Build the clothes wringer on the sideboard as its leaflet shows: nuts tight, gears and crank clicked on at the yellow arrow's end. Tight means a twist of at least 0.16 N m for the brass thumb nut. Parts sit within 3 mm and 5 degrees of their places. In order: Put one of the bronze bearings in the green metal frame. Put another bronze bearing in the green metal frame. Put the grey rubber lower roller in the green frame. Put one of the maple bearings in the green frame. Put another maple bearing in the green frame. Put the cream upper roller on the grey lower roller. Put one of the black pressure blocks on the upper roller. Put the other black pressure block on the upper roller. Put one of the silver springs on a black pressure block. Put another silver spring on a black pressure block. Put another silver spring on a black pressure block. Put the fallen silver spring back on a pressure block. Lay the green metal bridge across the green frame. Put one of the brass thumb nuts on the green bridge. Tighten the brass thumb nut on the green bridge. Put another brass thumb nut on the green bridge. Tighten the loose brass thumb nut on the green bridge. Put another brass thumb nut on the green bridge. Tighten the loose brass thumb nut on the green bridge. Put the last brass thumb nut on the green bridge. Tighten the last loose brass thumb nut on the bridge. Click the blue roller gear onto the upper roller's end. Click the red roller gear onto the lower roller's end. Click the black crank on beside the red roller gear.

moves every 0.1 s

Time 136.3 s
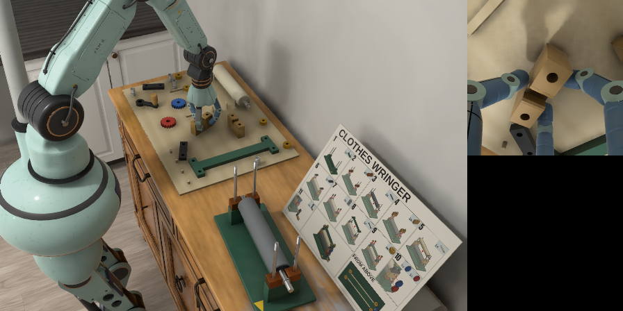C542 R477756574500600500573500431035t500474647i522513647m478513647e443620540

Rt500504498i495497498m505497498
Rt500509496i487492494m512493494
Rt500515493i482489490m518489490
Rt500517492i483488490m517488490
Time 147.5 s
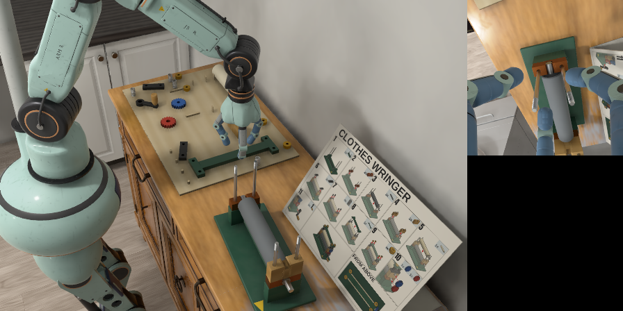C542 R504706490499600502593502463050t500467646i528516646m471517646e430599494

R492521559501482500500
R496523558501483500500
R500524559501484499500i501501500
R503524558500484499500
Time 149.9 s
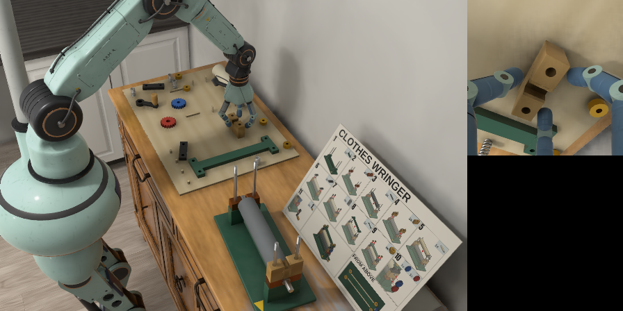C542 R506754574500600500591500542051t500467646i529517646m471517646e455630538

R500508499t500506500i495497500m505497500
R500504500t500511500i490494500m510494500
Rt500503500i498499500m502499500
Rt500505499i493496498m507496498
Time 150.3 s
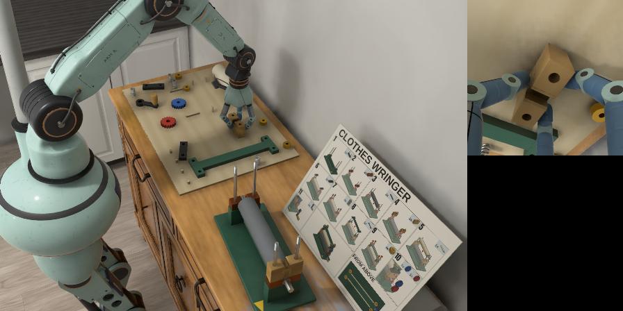C542 R506756574500600500591500542038t500473647i523514646m476514647e456631538

Rt500511496i487492494m514492494
Rt500518493i479488490m522488490
Rm517489491
Rt500517492i490490494m510490494
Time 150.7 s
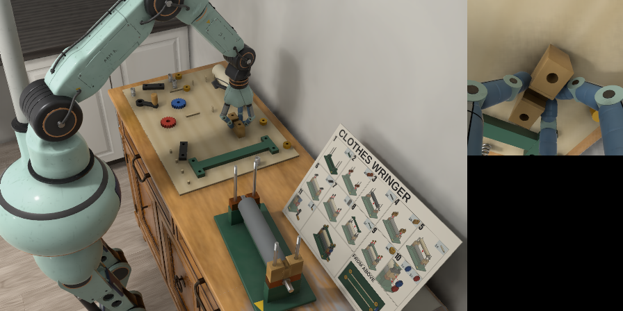C542 R506756574500600500591500542019t500476646i509511641m491511641e456631538

Rt500517493i493490495m507491495
Ri495490496m506491496
Rm506490496
hold
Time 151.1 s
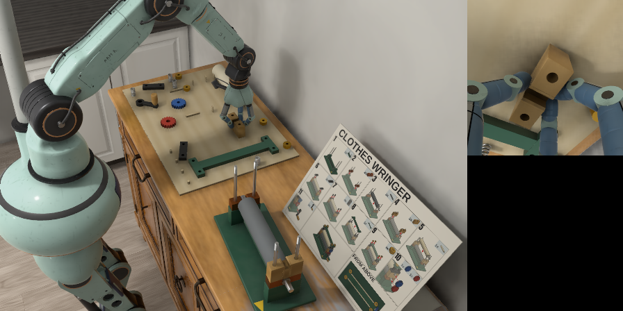C542 R506756574500600500591500542019t500476646i509511642m491511642e456631538

Ri493490495m506491495
R500499499
R499492499
R499483496500498500500
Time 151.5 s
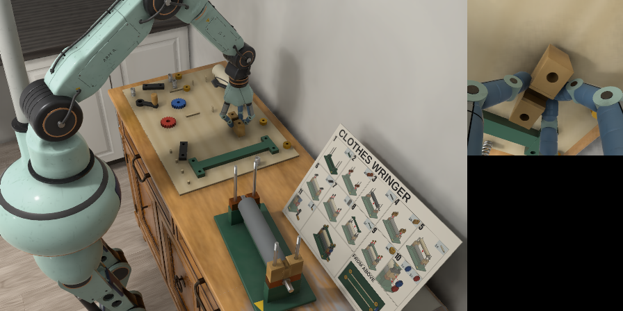C542 R506754573500600500590500543018t500476646i508511642m492511642e455630538

R500476484500493500500
R501472470500487501500
R501470457500482501500
R500470449500478500500
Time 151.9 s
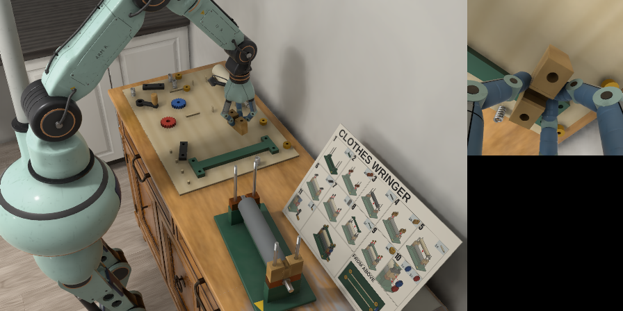C542 R506741559500600501579500561018t500476646i508511642m492511642e451621529

R500469446499476500500
R501468446499475500500
R501467447499476500500
R501467447499476501500
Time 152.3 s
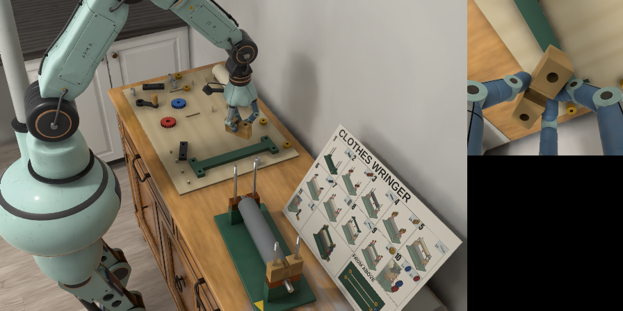C542 R506727535501600501552499586018t500476646i507511642m492511642e444609515

R501468447499476501500
R501469446499476500500
R501469445499476500500
R502468445499475501500
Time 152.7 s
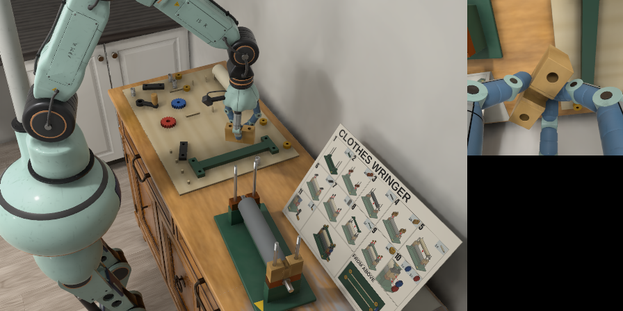C542 R506713512500600501517499598018t500476646i507511642m492511642e436602504

R503469446499475500500i496490496m505490496
R503471447499476500500
R502471449499477500500
R502473453499479500500
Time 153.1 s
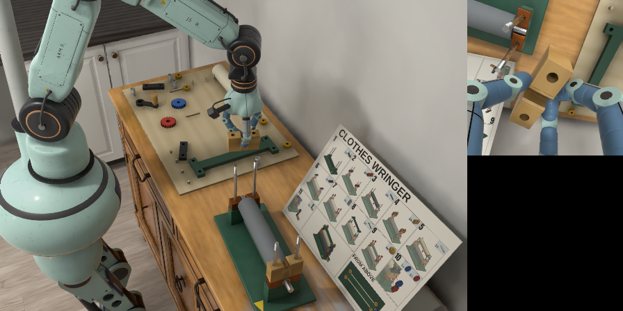C542 R507701489500600501482499598018t500476646i507511642m492510642e430599496

R502484463499483501500
R502494472499487501500
R502505484499493500500
R500510493
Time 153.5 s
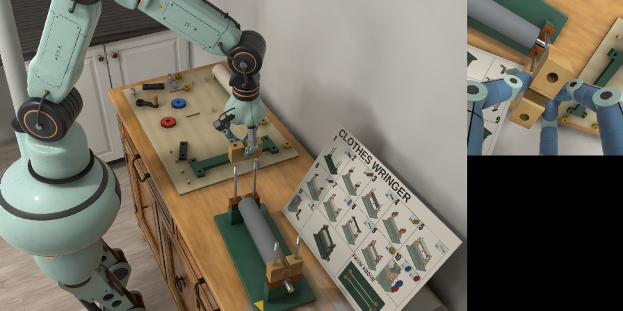C542 R507700479500600500467500594017t500476646i507511642m492510642e430599493

R499508498
Ri496489496
hold
hold
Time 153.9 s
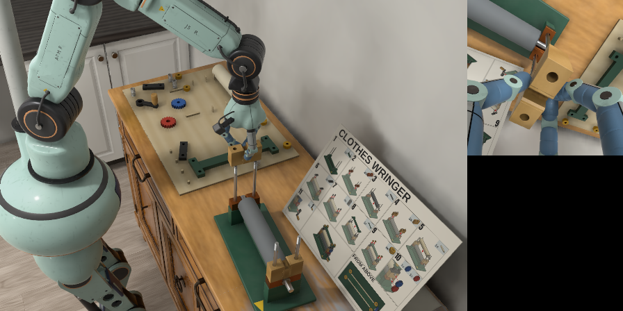C542 R507701479500600500467500594017t500476646i507510642m492510642e431599492

R501505501496499498500i495491495m505491495
R502510501493499497500
R502511502495499498500
R501509501
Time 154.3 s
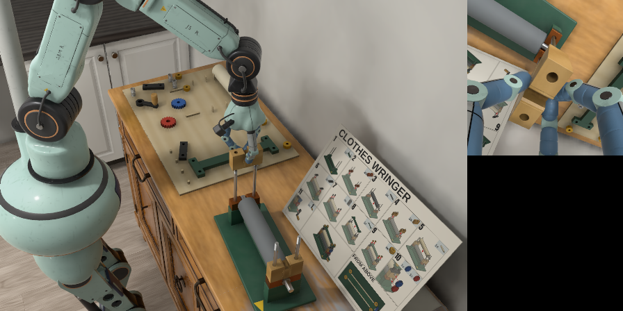C542 R508705479503600493465507594017t500476646i507510641m492510642e431600494

R500505500
hold
hold
R499505500499501500500
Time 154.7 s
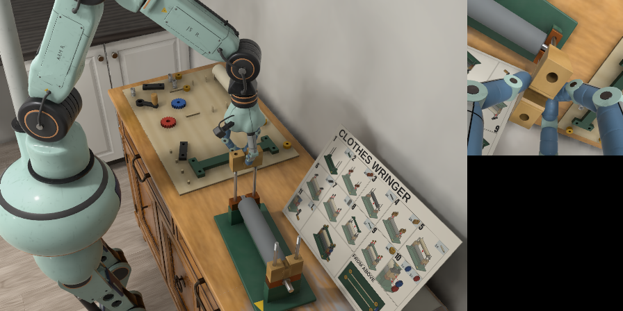C542 R508706479503600493466508594017t500476646i507510641m493510641e432600494

R499511500
R500512500
R500509499
R500507499
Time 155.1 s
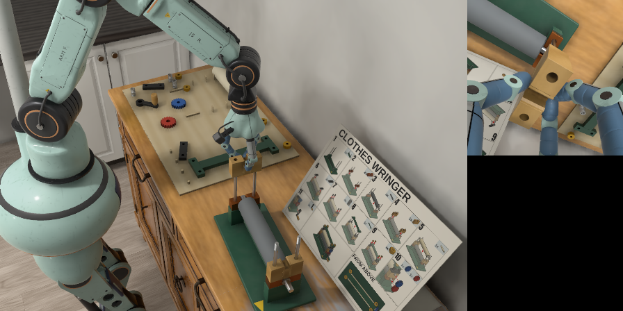C542 R508710478503600492466508594017t500476646i507510641m493510641e433601493

R500505500500500499500
R499503500
hold
hold
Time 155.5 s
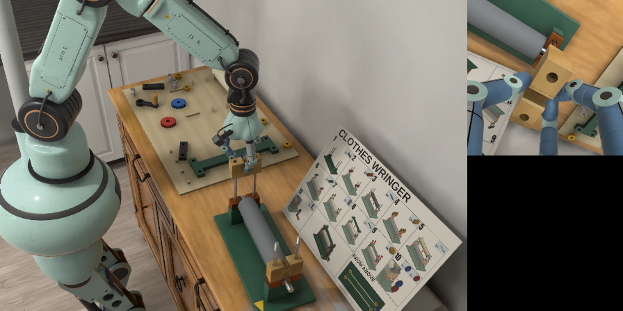C542 R507712479503600492466508594017t500476646i507511641m492510641e434601493

R501513499
R501526498
R501535499
R500537499
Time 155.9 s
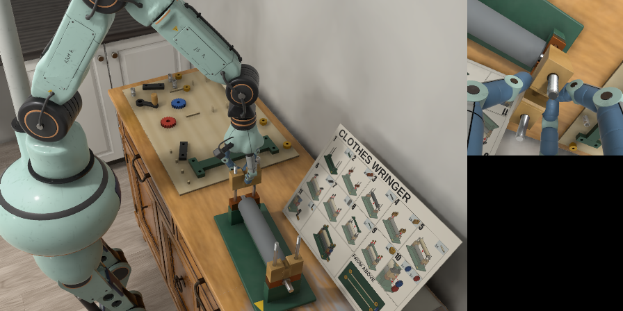C542 R508723478503600492466508594018t500477646i507511641m493511641e439604493

R500533499499500501500
R500525499
R500517499
R499512499
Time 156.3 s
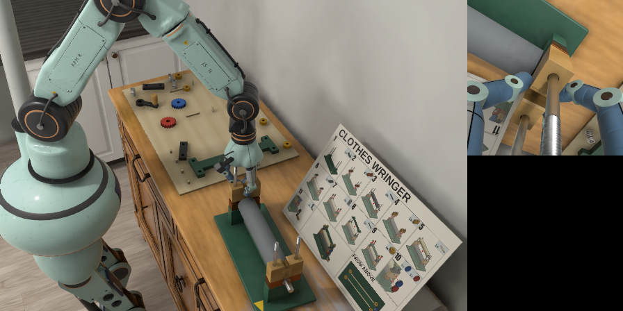C542 R508733478502600491466509594018t500477646i507511641m493511641e446608492

R500507499
Ri496489496m505489496
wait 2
Rt500508497i498495498m503495498
R500501499t500501500i500500499m500500499
Rt500498500i502501500m498501500
Rt500496500i504502500m496502500
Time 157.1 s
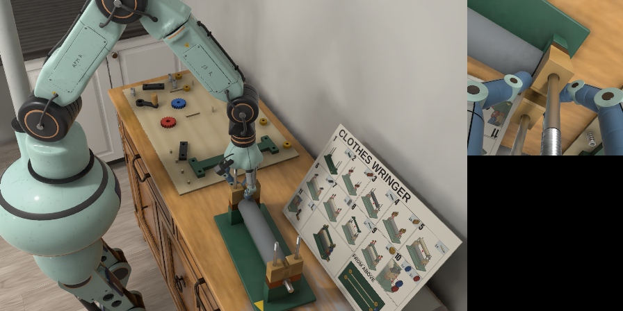C542 R508734478503600491466509594020t500476646i507513641m492513642e447609492

Rt500490499i513505502m487504502
Rt500491500i518506504m482506504
Rt500495500i517503504m484503504
Rm490501503
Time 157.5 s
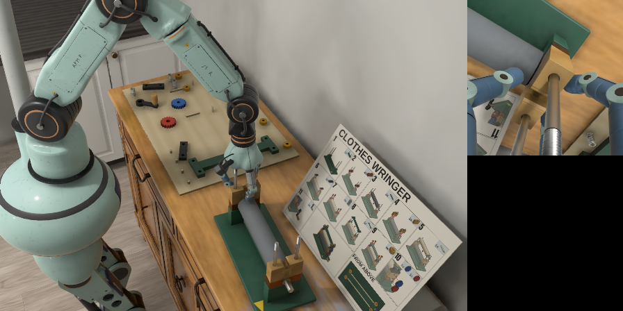C542 R508734478503600491466509594045t500467646i523518645m477517645e447609492

Ri505499502
R500500500
R500499500m499500500
Rm499500500
hold
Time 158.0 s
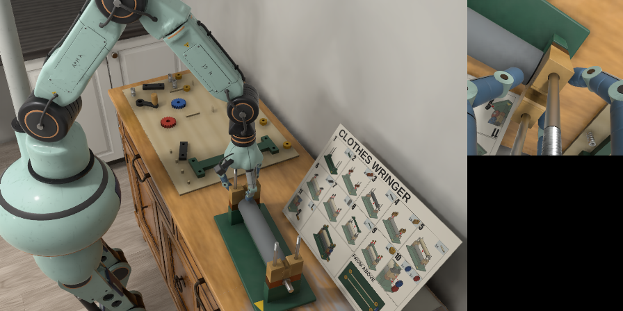C542 R508734478502600491466509594050t500467646i528517647m472517646e447609492

hold
R500487501
R500473502i501500500
R498464505501502500500
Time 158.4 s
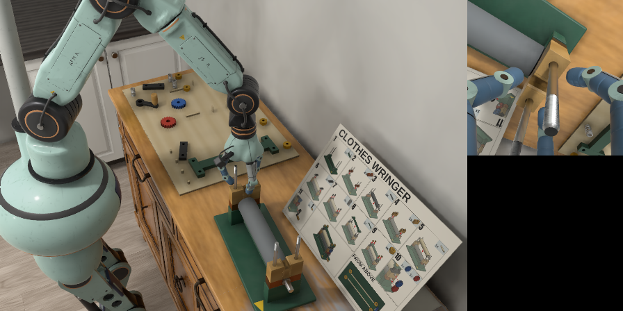C542 R508726479503600492467509594050t500467646i528517647m472517646e443606493

R496464511501504500500
R494475524501507499500
R491487538501511499500
R488497549501515500500
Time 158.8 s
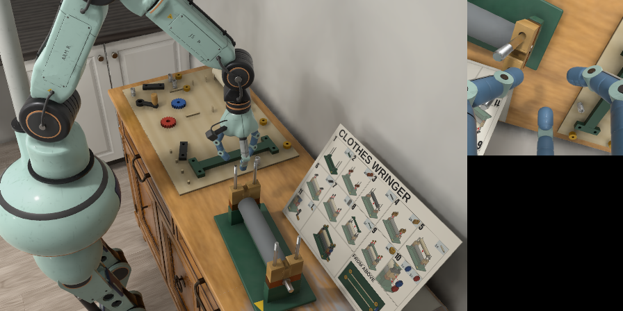C542 R504717491503600492480508598050t500467646i529517647m472517646e435601497

R487501556501517500500
R486502558502518499500
R484502559502518499500
R484502560502518500500
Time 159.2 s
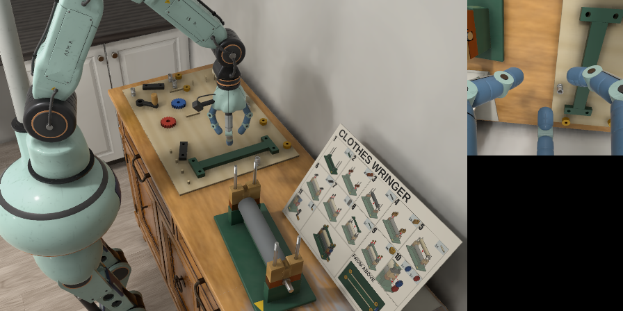C542 R498718517502600493507507600050t500467646i529517647m472517646e431600505

R485502560503518500500t500499500m499500500
R488502559503517500500
R490502558502517500500t500498500i501501500m498501500
R493504559502517500500
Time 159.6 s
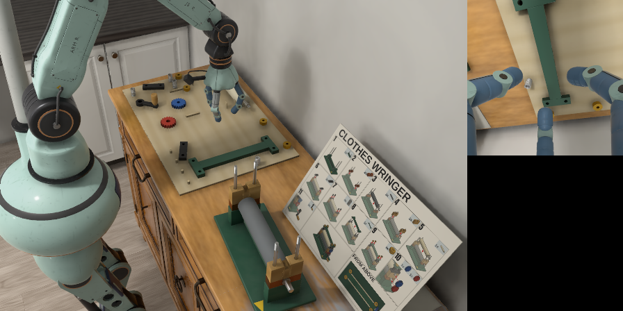C542 R493718543501600494533505594053t500465646i529517647m471517646e431602514

R496506559502517499500t500497500i503502500m497502500
R500507560502516500500
R503506562503516500500t500496500i504502500m496502500
R506505562502516500500
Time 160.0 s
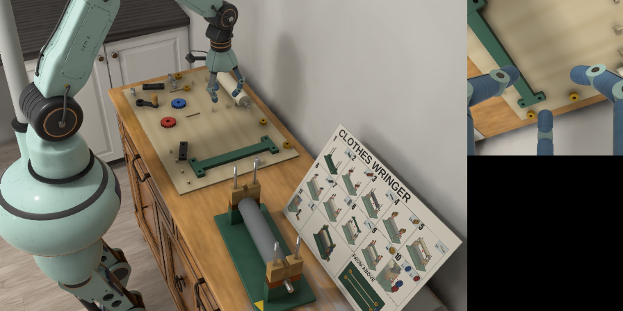C542 R493721569501600496555503583060t500462646i533519647m467519646e435607526

R508505562502515499500t500496500i504502500m496502500
R509506561502515499500
R509505560502515500500t500495500i504502500m496502500
R509504561502515500500
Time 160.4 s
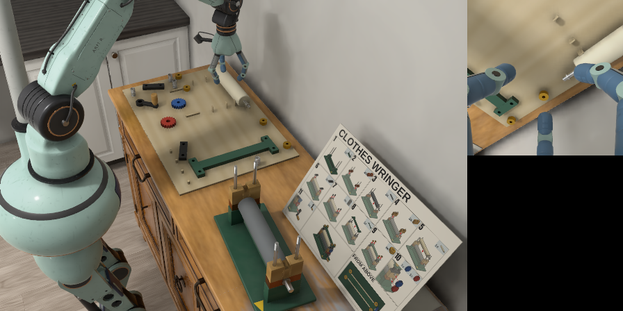C542 R497723596500600497573502569068t500457646i536521647m464521646e441619541

R510504560502515500500t500495500i505503500m495503500
R510505559502515500500
R509507558502514499500t500496500i504502500m496503500
R508507553502513499500
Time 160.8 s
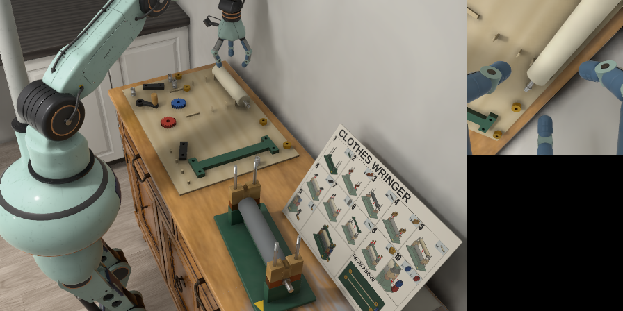C542 R501725621500600498586501551078t500453646i540523647m459524646e446638556

R507505544502511500500i502501500m498501500
R505503531502507500500t500499500
R504503519501504499500
R502501509501502499500
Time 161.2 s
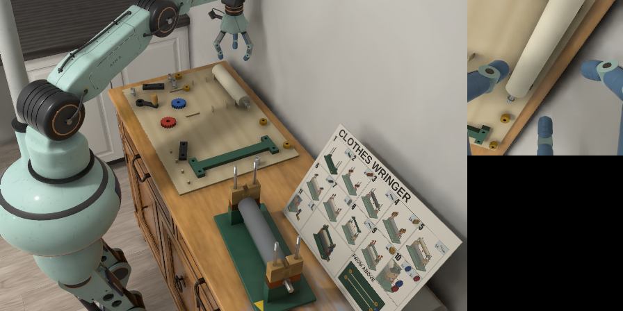C542 R503726633500600500591500542081t500452646i542524647m458524646e448657565

R501501503
hold
hold
hold
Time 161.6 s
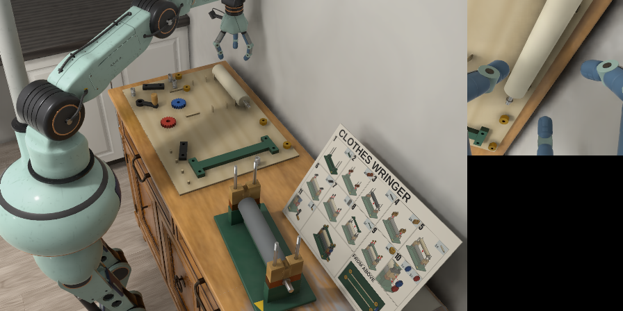C542 R503726633500600500591499542081t500452646i542524647m458524646e448658565

R500512499
R500525498
R499533499499500501500
R499535501
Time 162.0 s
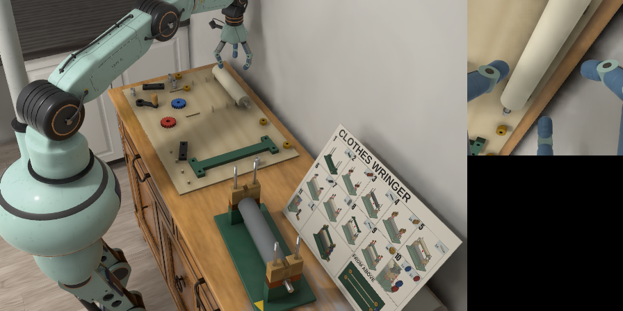C542 R502737633500600500591501542081t500452646i542524647m458524646e449660566

R500535502
R501535501
R501533500
R500532500
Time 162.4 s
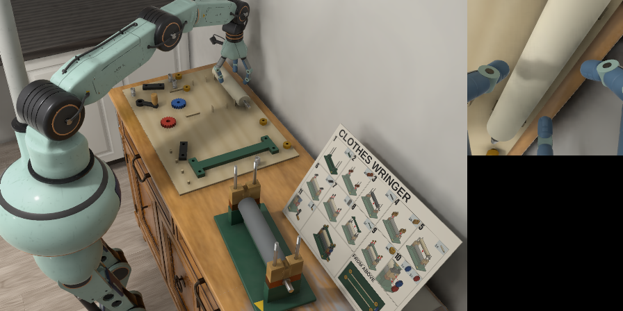C542 R503752633499600499591501542081t500452646i542524647m458524646e450669567

R500523500
R501515500t500506500i495497500m505497500
R501507500t500512500i490494500m510494500
Rt500512500i490494500m510494500
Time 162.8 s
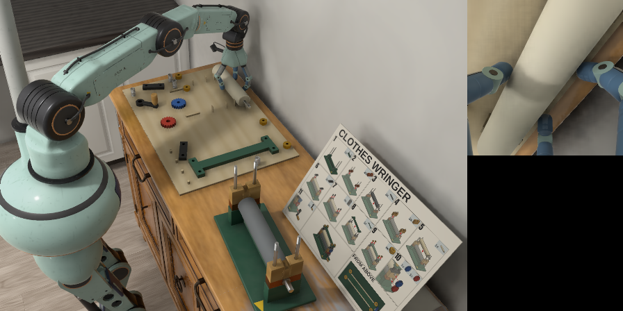C542 R503758633499600500591501542068t500457647i536521647m464521646e450674568

Rt500499500i489494500m510494500
R500500501t500496500i490494500m510494500
Rt500507499i494496498m506497499
Rt500518496i486492493m514492494
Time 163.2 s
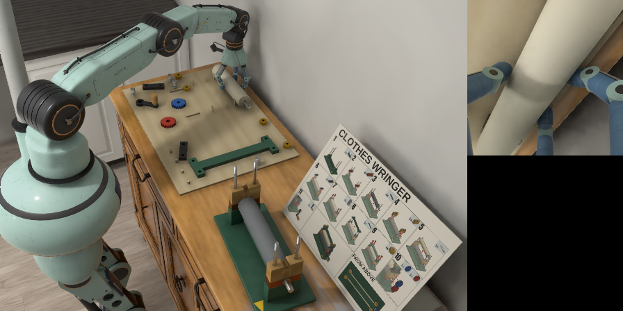C542 R503758633500600500591501542055t500456647i527516646m473516646e450673568

Rt500527493i479487488m521487489
Ri479486489m521486489
Rt500527492i480485490m520486490
Ri483486491m516486491
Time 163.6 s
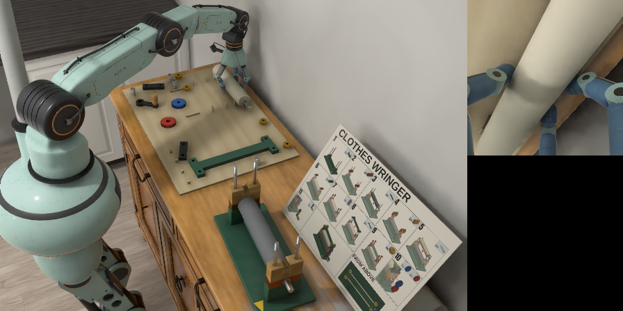C542 R503758633500600500591501542044t500459646i519516643m482516643e450674568

hold
hold
R501490499
R501482496
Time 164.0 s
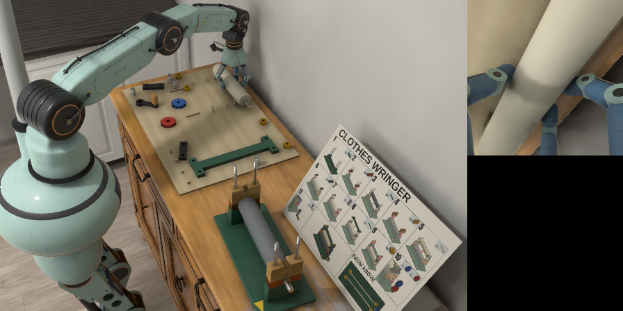C542 R503756633500600500591500542043t500460646i517516643m482517643e450672567

R500474484
R498471469
R497467454
R497468445500501501500
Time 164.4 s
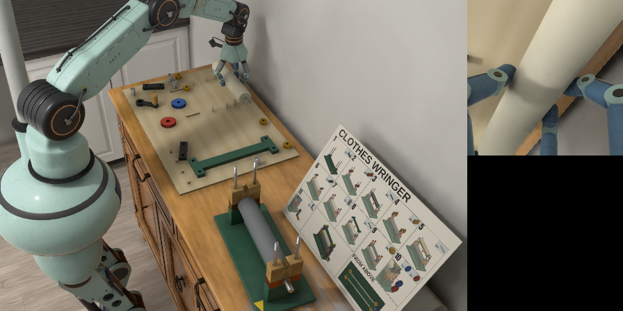C542 R502744618500600500591500542043t500460646i517517643m483517643e450650560

R497470442
R497471441499501501500
R496471440
R495472441499501500500
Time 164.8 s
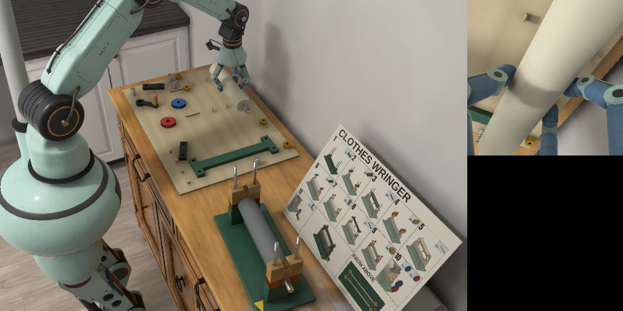C542 R501733592500600501591499541043t500460646i516517643m483517643e446626544

R495471441
R495470443499501501500
R496471443
R498472443i489484492
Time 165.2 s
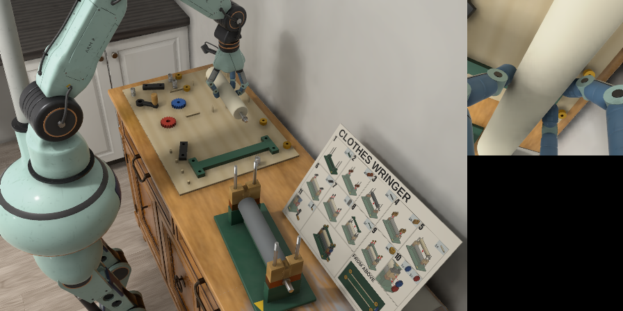C542 R498721567500600501592499540042t500460646i516517643m483517643e439611528

R499472443499501501500
R500473442
R502475441498501501500
R505477441
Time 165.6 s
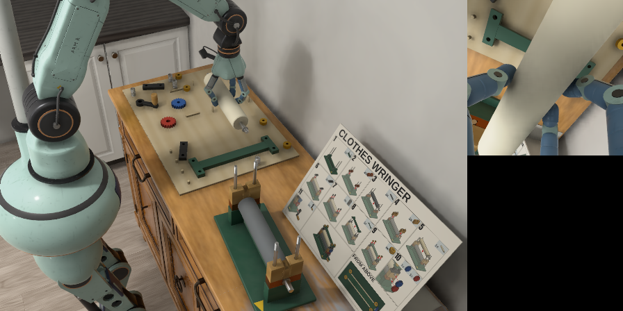C542 R498711542500600501592500538042t500460646i516517643m483517643e432602514

R508478440499501501500
R510479440
R512482438499501500500i488485492
R514486439
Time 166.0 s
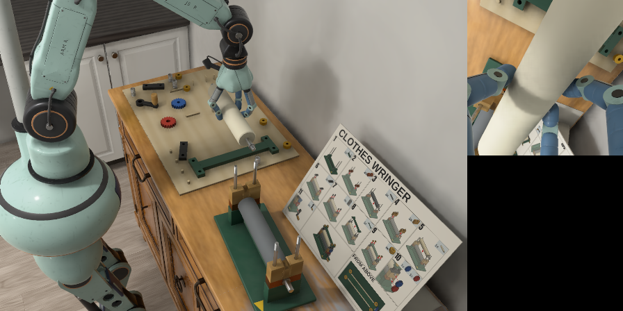C542 R502703516500600501593499537042t500460646i515517643m484517643e427598504

R517487439499501500500
R519488439
R520488439499501501500
R520488439498502501500
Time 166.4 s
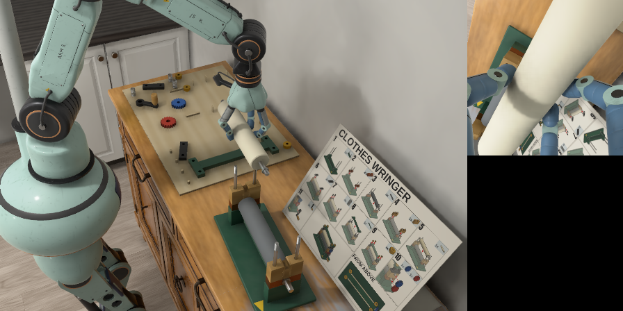C542 R510699489500600501593500536042t500460646i515517643m484517643e431599496

R519489439
R518489441499501500500
R518489442
R517492444499501500500
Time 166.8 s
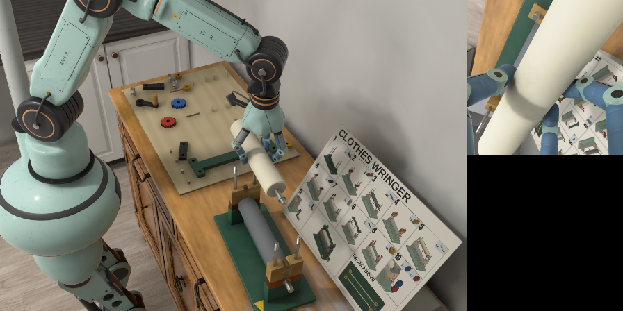C542 R517695464499600501594500534041t500460646i515517643m484517643e438603487

R515505451
R512519461
R507533476
R503542489
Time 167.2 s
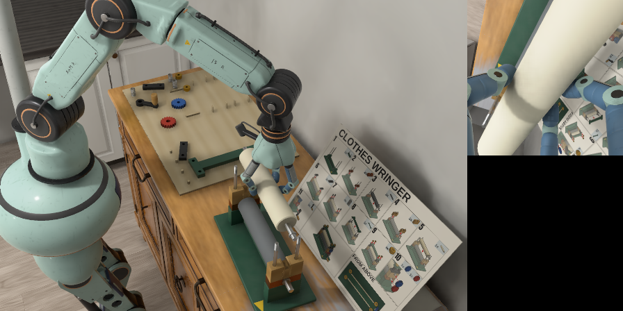C542 R522706449499600501594501534041t500460646i515517643m484517643e446610479

R500543496
R499539499
R499529500
R500517501
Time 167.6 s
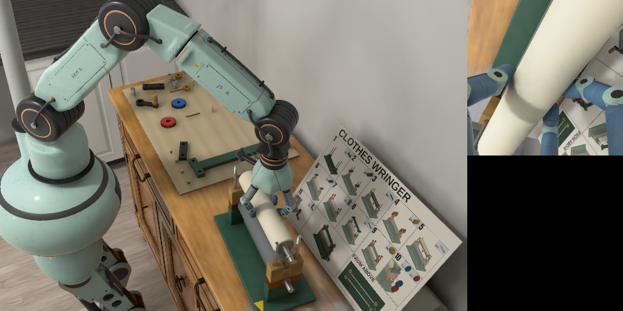C542 R522721448499600500594501534041t500460646i514517642m484517643e452615476

R500506501500501500500
hold
R499498500
R499498500i490484493
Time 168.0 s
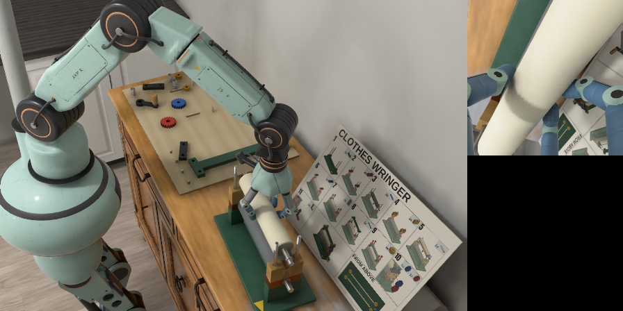C542 R522723448499600500594500533041t500460646i514517642m484517643e452616476

R500499500
R499503501498499499500
R499509502
R499510503
